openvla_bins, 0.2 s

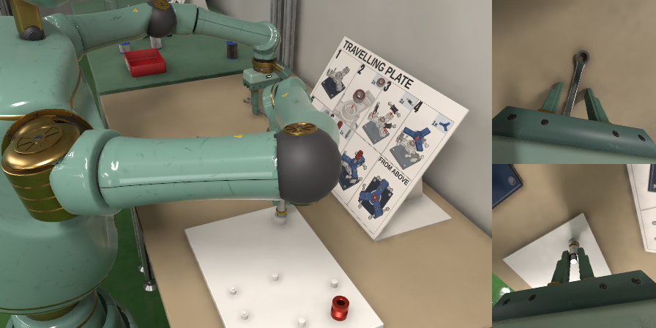R 72 67 937, 0 83 56, 99 -6 9, 16. L 50 -165 1385, -1 83 56, -88 26 -39, 42. Base. Camera 640, 0 -83 -56

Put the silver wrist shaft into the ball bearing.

128 114 119 128 128 128 22 128 119 122 128 128 128 98 128 128 128
